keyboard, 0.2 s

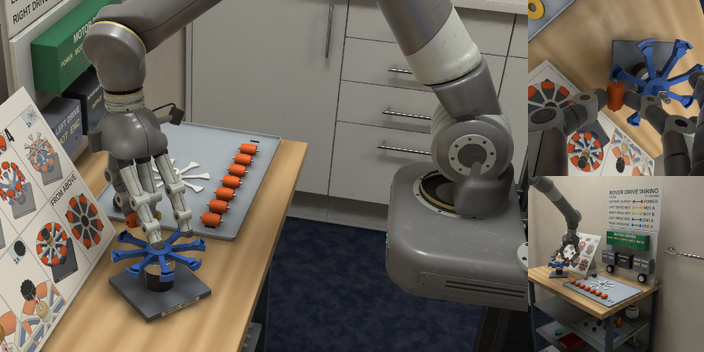R -166 722 1096, 8 99 -11, 62 -14 -77, 16, tips 0 -22 175, 30 94 177, 0 18 178, -30 108 170. Camera 1640, 3 51 86, 100 -5 0

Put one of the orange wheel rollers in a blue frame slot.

> f6 s1 q1 x15
